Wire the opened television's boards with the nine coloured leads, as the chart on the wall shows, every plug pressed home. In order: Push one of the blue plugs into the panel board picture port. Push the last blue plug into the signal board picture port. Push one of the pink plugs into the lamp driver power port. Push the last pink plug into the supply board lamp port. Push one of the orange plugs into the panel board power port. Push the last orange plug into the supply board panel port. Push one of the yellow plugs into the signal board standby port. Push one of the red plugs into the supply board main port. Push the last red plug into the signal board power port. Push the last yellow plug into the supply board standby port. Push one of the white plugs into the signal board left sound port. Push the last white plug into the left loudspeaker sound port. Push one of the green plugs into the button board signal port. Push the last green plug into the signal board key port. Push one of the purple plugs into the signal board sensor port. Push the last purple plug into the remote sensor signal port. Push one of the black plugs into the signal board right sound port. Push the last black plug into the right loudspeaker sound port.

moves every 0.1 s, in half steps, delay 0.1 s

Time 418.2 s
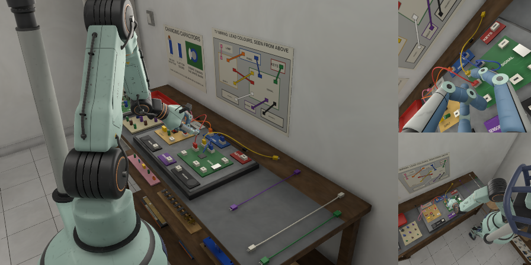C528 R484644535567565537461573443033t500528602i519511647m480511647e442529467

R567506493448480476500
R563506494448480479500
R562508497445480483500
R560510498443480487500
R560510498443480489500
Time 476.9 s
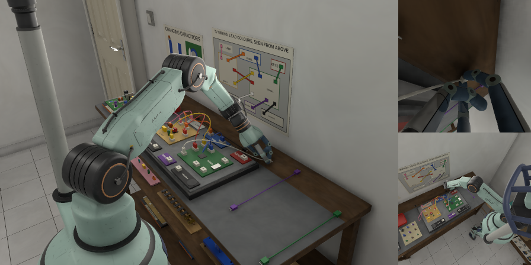C528 R550680524553581474573441465019t500528602i510501644m487504647e481573484

Ri485498492m514497493
Ri485499493
Rt500500501
hold
hold
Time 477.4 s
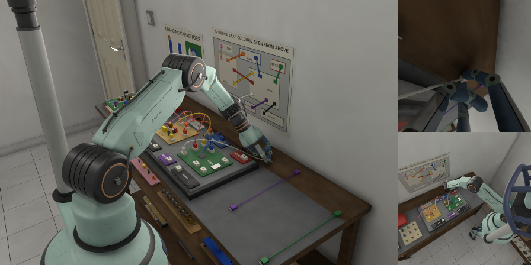C528 R550680524553581474573441465018t500528601i510499643m487502646e481573484

hold
R494476499500498500500
R489448498500496500500
R479424498496484501500
R467412499488470501500
R458408503480458502500
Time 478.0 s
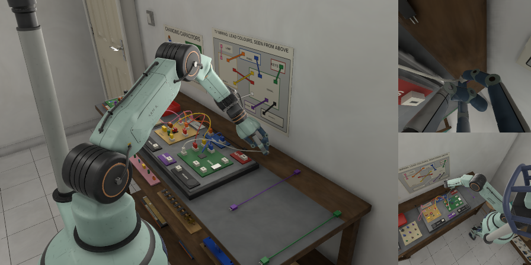C528 R548669524555580477575440470018t500528601i510499643m487502646e478563481

R450414506472448503500
R446424507470444502500
R445430510470444502500
R445438510470444502500
R445448510468444501500
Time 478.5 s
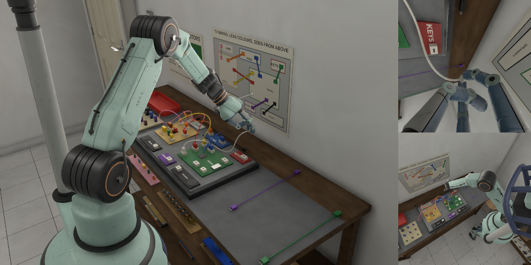C528 R533645526563577488576442529018t500528601i510499643m487502646e466543473

R443456509467444499500
R440462509466444497500
R438468510466444497500
R438472513466444497500
R439476512468446496500
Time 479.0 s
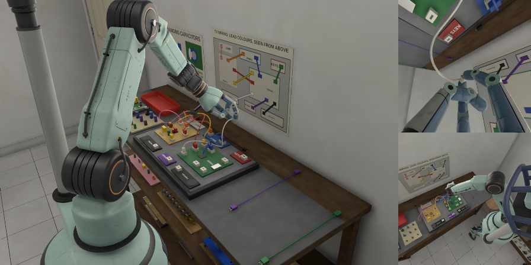C528 R518634529568574499549456576018t500528601i510499643m487502646e455531466

R438480513466446495500
R438486513465446493500
R439490515467446492500
R439494515467446492500
R436496514466446490500
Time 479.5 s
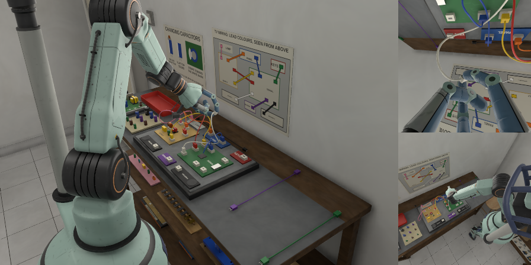C528 R499629533569571514494487599018t500528601i510499643m487502646e447526462

R439498515467448489500
R437502516465446489500
R439506515465446489500
R441510513466446487500
R438514513467446485500
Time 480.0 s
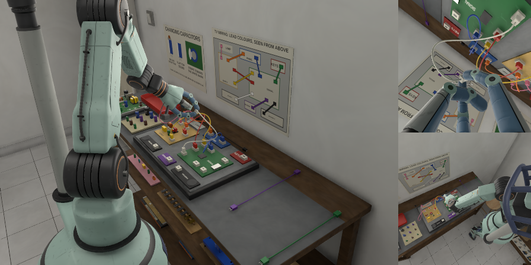C528 R482629538567570526446522581018t500528601i510499643m487502646e440524460

R437518511465448483500
R436524514465448483500
R435528515467446485500
R435532515468448483500
R436538517467448482500
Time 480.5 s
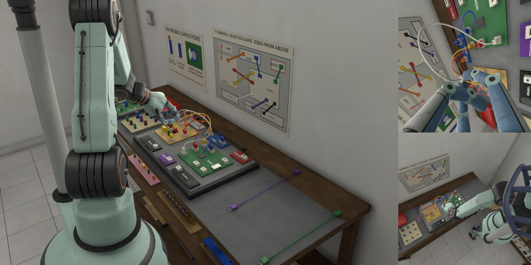C528 R464636542562570536422552534018t500528601i510499643m487502646e433525463

R435548520466448480500
R438556523466450480500
R446564522471458484500
R459570518475468486500
R475564513481480491500
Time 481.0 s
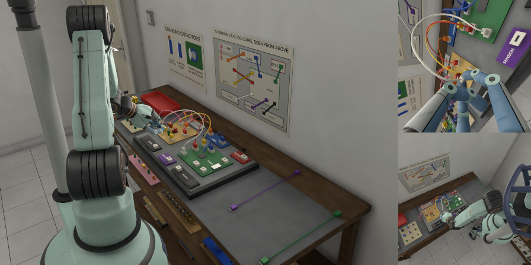C528 R447651547557571541430568481018t500528601i510499643m487502646e426533473

R490548507490492497500
R498526501
R500508500
hold
hold
R492504499500500503500
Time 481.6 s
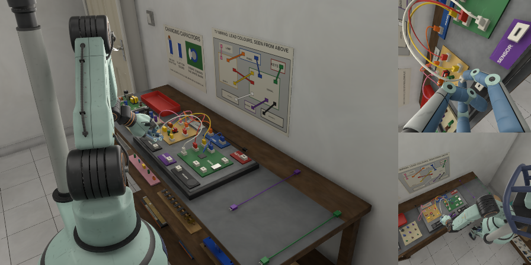C528 R445660549557572540433569472018t500528601i510499643m487502646e423540480

R482508496
R478510496500500503500
R478510496
R480510497498500501500
R483510497497500502500
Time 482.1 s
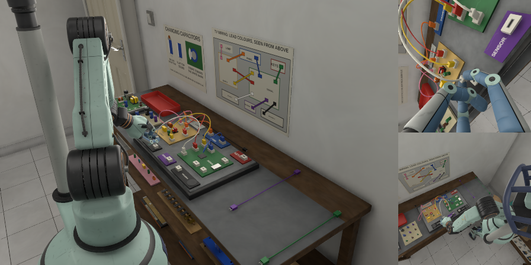C528 R441662548556573539432567472018t500528601i510499643m487502646e420541481

R489506498
hold
hold
hold
hold
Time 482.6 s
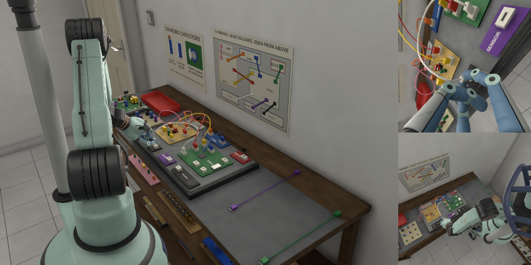C528 R438663547555574538431566471018t500528601i510499643m487502646e419542481

hold
hold
hold
hold
R499500498503500498500
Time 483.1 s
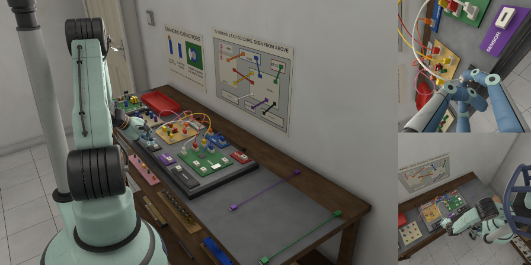C528 R438663547555574538431566471018t500528601i510499643m487502646e419542481

R498502497506500495500
R498506501
R499508506500500497500
R497508507
R497506507500500500500
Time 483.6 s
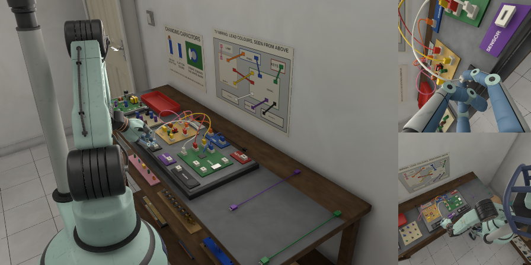C528 R438664548557572540433569473018t500528601i510499643m487502646e418544482

R499506506
R501506504
R501506502
R502508499
R500508497
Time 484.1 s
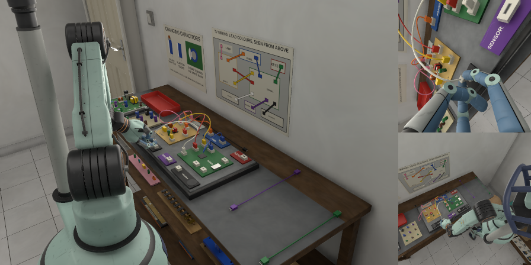C528 R438666549557572540433569473018t500528601i509499643m487502645e418545483

R502508499
hold
hold
hold
hold
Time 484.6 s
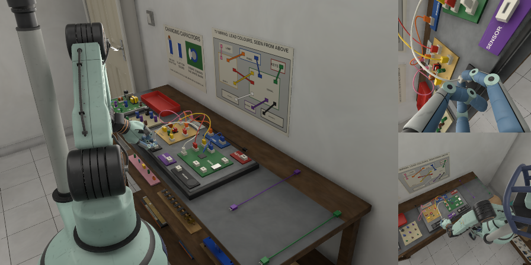C528 R438666549557572541433569473018t500528601i509497642m486500645e417546484

R503508500
R503512500
R503516500
R503516500
hold
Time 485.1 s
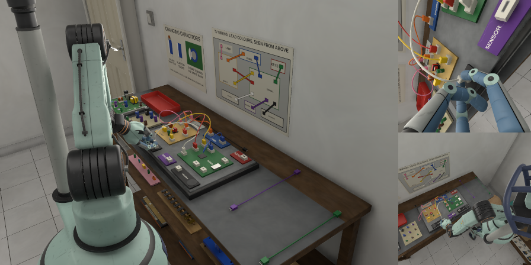C528 R438668548557572541433569473019t500528601i508495641m486499645e417546484

R504510502
hold
hold
hold
hold
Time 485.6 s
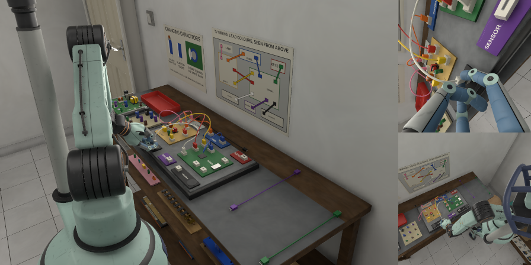C528 R438669549557572540433569473019t500528601i508495641m486499645e417547485

Rt500500499i500502501m502502499
Rt500499498i506504500m494504499
hold
Ri506504500m494504499
Rt500500501i508506502m493507501
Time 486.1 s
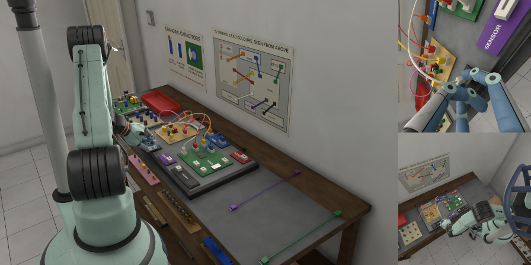C528 R439669549557572540433569472022t500527599i512497641m483501644e417547485

Ri509510504m497504502
Ri509511505m501504503
Rt500501502i503508504m503503502
Rt500501502i499504502m504503501
Rt500501502i496505502
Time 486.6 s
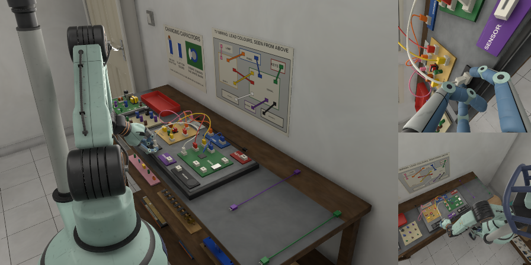C528 R439669549557572540433569473032t500528600i521507645m479508646e417548485

Ri494506502
Ri492508502m502501500
R498500501i494510502m503501500
R498490501i497512501m504500499
R498480501i501512500
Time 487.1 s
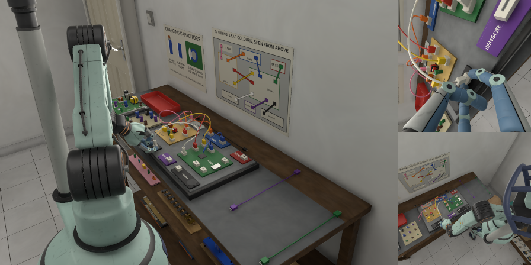C528 R439669549557572540433569473030t500529602i515509647m481510647e417547485

R500474503496496495500i504508498m504498498
R501470504492494489500i509499499m500499500
R502470503492494486500i505492498m498500500
R501474502492494486500i501492500m498500501
R501484502494496492500i497494500m498501501
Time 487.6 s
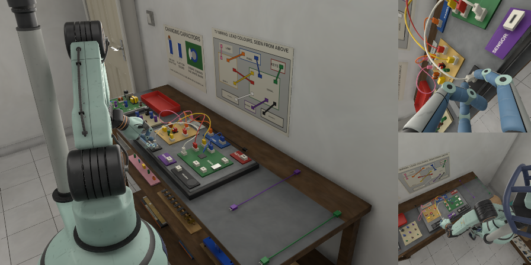C528 R439662549560570539439572467034t500529602i522516647m484509646e417544482

hold
hold
R500500500
Ri493496501m507497501
Ri493496500m508496500
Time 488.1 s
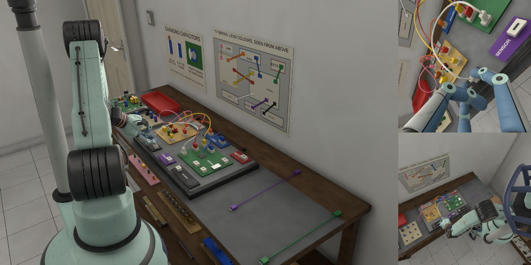C528 R439660549562568539442573464031t500529602i519510647m482510647e417543482

Ri492496499m508495499
Ri490495497m510494496
Ri491495497m508495497
hold
hold
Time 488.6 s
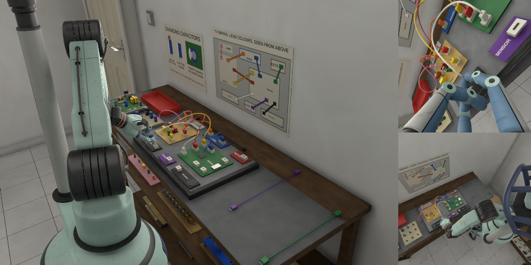C528 R439659549562568539442573464015t500529602i507504645m493504645e417543482

hold
hold
Rt500499498
Rt500499497
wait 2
R500508503
R500514503t500500501
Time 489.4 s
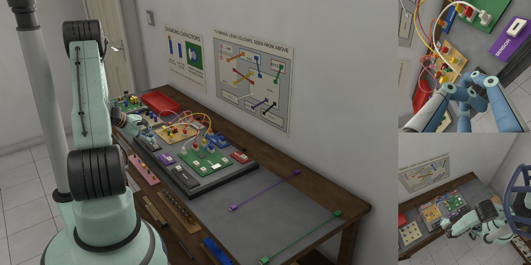C528 R439659549562568539442573464012t500528599i506503645m493503646e417543482

R500518500
R500518497t500500502
R499520498t500501502
R499518498
R497518500t500500498i496506500
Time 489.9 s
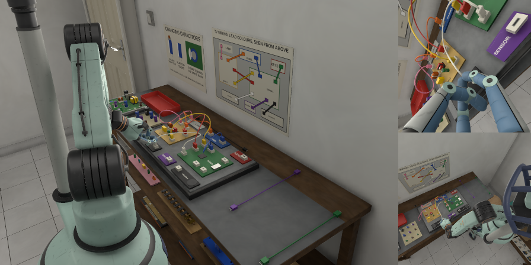C528 R439663549562568539442573464011t500528601i506498644m494497643e416546484

R499518498i494510500
R499516498i495510502
R500510500i496511503
R502496503i498512504
R504480505t500500501i500514505
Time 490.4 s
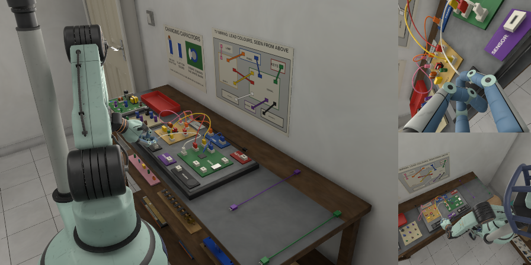C528 R439665549562568539442573464013t500528599i505495643m494494642e416547484

R502484503i499513503
R501494502t500500502i498504499
Rt500500502i497497497
Ri497495496
Rt500500498i504499499m496504502
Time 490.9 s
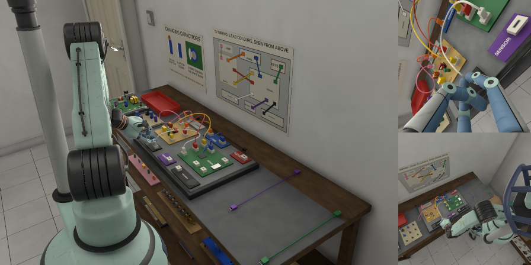C528 R439662550562568539442573464012t500528601i506506647m495502645e417545483

Ri507502499m494505500
Rm494505500
Ri508505501m493505500
Ri507504502m491505502
Rt500500501
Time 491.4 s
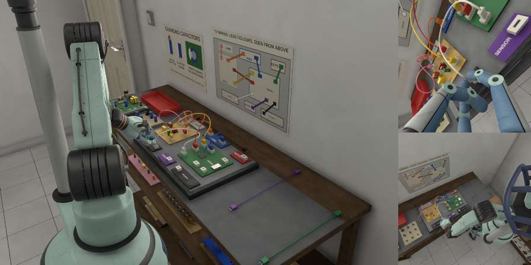C528 R439662550562568539442573464021t500528599i513507645m489506645e417545483

hold
Rt500500502
Rt500500502
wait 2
R488480487500496500500
R478462466500494500500
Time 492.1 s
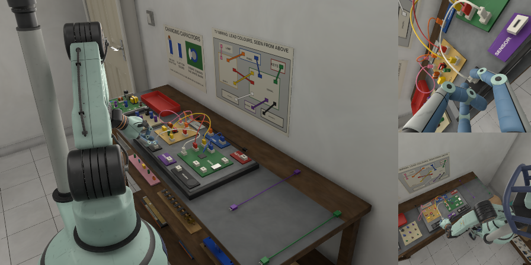C528 R439662550562568539442573464030t500528602i518510647m482510647e417545483

R484454437495498504500
R502456417489506505500
R530464404484520512500
R553474402481534518500
R568482406482546526500
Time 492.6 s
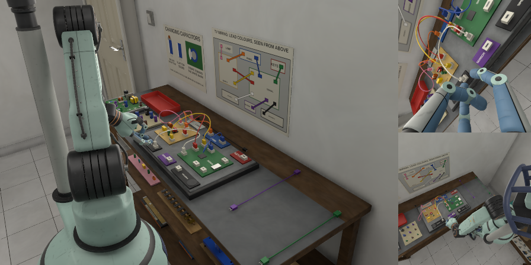C528 R439651532560574532437568462030t500528602i518510647m482510647e419531469

R574490414484554529500
R578494426488558531500
R579498435492560533500
R578500444496560532500
R577500449499560533500
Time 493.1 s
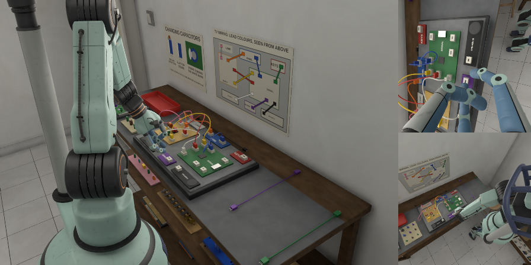C528 R456649510546589500412546488030t500528602i518510647m482510647e436523459

R575500453503560532500
R573500454507560530500
R570502457510558527500
R570504457514560527500
R570504457518560524500
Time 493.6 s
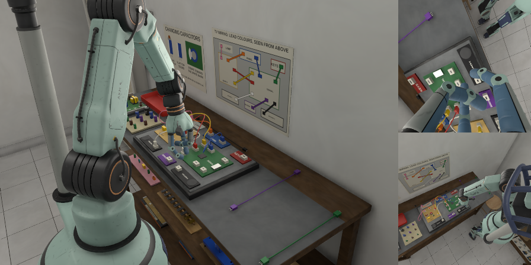C528 R477649495509599487413514546030t500528602i518510647m482510647e452521451

R567502456518558521500
R568502458520560520500
R571504458520560518500
R571506458522558514500
R573508457525558511500
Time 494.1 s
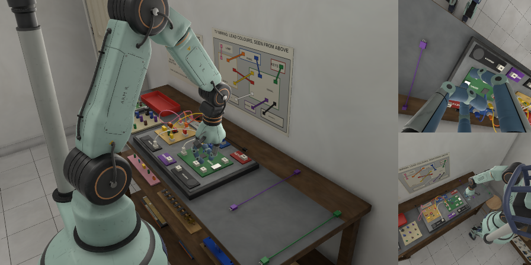C528 R496650484485599508453486587030t500528602i518510647m482510647e465521441

R576508455526560508500
R580508454525562504500
R583508455524562500500
R586508452523560498500
R592512450523560494500
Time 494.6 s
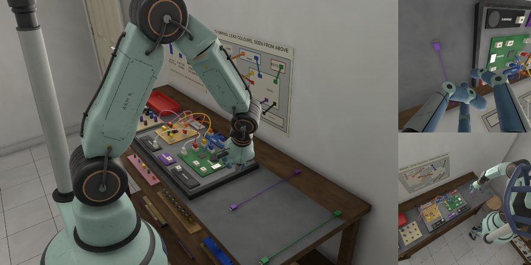C528 R518652472492592539508461592030t500528602i518510647m482510647e476523430

R600516450520560490500
R604518447516560488500
R603518448512554486500
R606518453508550484500
R607518460505546484500
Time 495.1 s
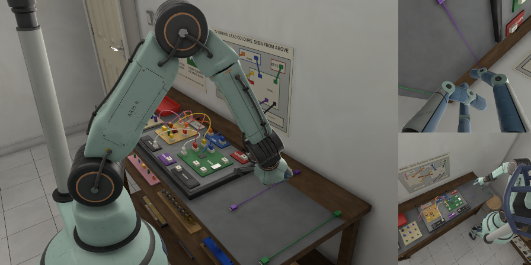C528 R546656458525583550549444567030t500528602i518510647m482510647e487529422

R611522462504542485500
R610528465502536486500
R602534470501530487500
R590536477500524490500
R566538489500516493500
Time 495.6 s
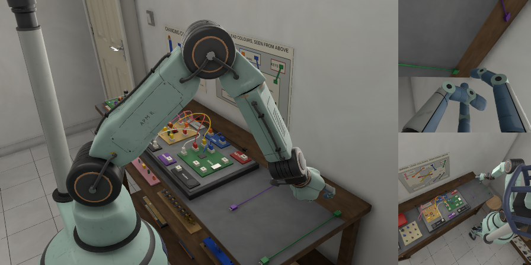C528 R577663447552576539563435544030t500528602i518510647m482510647e501541420

R543538498499510496500
R521524505
R506508505
hold
hold
